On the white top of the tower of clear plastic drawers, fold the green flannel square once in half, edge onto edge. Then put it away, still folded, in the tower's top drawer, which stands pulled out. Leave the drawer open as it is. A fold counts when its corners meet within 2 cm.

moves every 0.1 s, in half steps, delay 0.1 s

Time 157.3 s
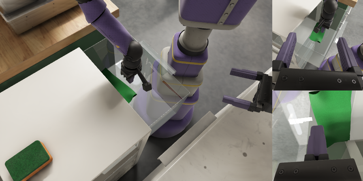C564 R500671344499600498424498435012e469582365 L555599303412526540542500591068e627595331

R494408495502500497533
R493400492
R493398492503500500519
R492400491
R490404493500500500509
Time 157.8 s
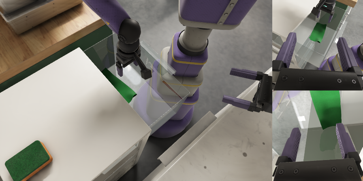C564 R497644342500600500424500435060e463567374 L555599303412526540542500591068e627595331

R492416494
R495430496
R497450498
R498470499
R500486500
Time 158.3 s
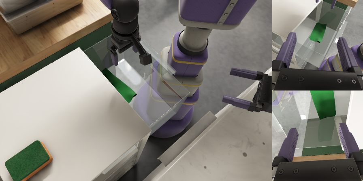C564 R496627340500600500424500435068e462561381 L555599303412526540542500591068e627595331

hold
hold
hold
hold
hold
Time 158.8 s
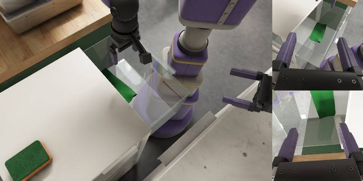C564 R495627340500600500424500435068e462561381 L555599303412526540542500591068e627595331

hold
hold
hold
hold
hold
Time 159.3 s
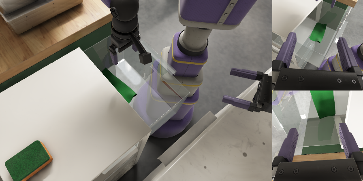C564 R495627340500600500424500435068e462561381 L555599303412526540542500591068e627595331

hold
hold
hold
hold
hold
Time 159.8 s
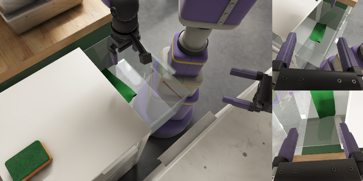C564 R495627340500600500424500435068e462561381 L555599303412526540542500591068e627595331

done
